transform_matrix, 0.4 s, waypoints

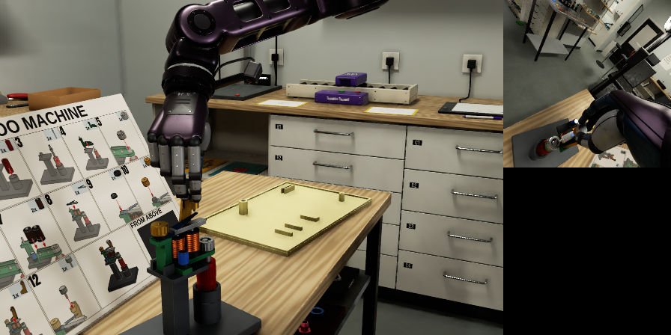R 596 34 196, 0 0 -100, 16 99 0, 9, tips 13 28 104, 20 51 105, 5 49 104, -8 33 53, -17 33 48. Base. Camera 551 677 402, -4 -96 -27, -100 4 0
matrix: -0.987 0.158 -0.003 0.596 0.158 0.987 -0.001 0.034 0.003 -0.001 -1.000 0.196; gripper: 0.009; thumb: 0.013 0.028 0.104; index: 0.020 0.051 0.105; middle: 0.005 0.049 0.104; ring: -0.008 0.033 0.053; little: -0.017 0.033 0.048
base: 0.000 0.000 0.000

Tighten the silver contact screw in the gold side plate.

matrix: -0.857 0.515 -0.002 0.596 0.515 0.857 -0.005 0.034 -0.001 -0.005 -1.000 0.197; gripper: 0.000; thumb: 0.013 0.034 0.102; index: 0.020 0.047 0.104; middle: 0.005 0.048 0.104; ring: -0.008 0.033 0.050; little: -0.017 0.033 0.045
